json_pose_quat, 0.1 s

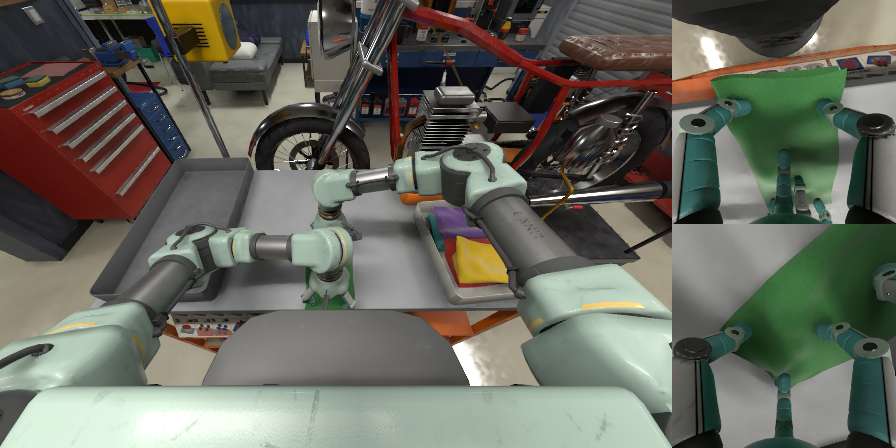R 485 17 895, 0 1 -100, -39 92 1, 82, tips 0 -49 147, 42 24 146, -43 25 146. L 320 15 896, 0 0 -100, -39 92 0, 82, tips 0 49 147, 42 -25 147, -42 -25 147. Base. Head 0 52. Camera 101 0 1490, 61 0 -79, 0 -100 0
{"right": {"position": [0.485, 0.017, 0.895], "rotation": [0.000, -0.196, 0.981, 0.004], "gripper": 0.082, "thumb": [0.000, -0.049, 0.147], "index": [0.042, 0.024, 0.146], "middle": [-0.043, 0.025, 0.146]}, "left": {"position": [0.320, 0.015, 0.896], "rotation": [0.000, 0.197, -0.980, 0.000], "gripper": 0.082, "thumb": [0.000, 0.049, 0.147], "index": [0.042, -0.025, 0.147], "middle": [-0.042, -0.025, 0.147]}, "base": [0.000, 0.000, 0.000], "head": [0.000, 0.907]}

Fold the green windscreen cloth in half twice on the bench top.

{"right": {"position": [0.481, 0.017, 0.894], "rotation": [-0.002, -0.197, 0.980, 0.002], "index": [0.043, 0.025, 0.147], "middle": [-0.042, 0.025, 0.147]}, "left": {"position": [0.317, 0.015, 0.896], "rotation": [0.000, 0.196, -0.981, 0.000], "gripper": 0.083, "index": [0.043, -0.025, 0.147], "middle": [-0.043, -0.025, 0.147]}, "head": [-0.001, 0.907]}
